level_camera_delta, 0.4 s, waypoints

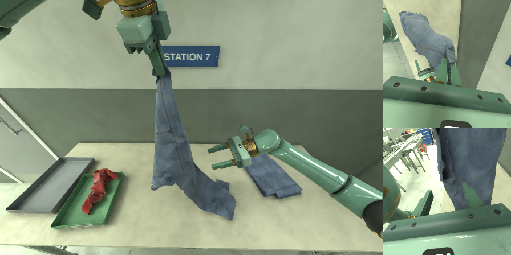R 81 388 318, -94 34 -7, -7 0 100, 66. L -80 79 360, 11 91 41, 25 -42 87, 5. Base. Head 0 37. Camera 1692, 0 60 80, 100 0 0

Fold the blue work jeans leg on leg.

R500500500500501500500 L499499500500500500502 B500501500 E500501
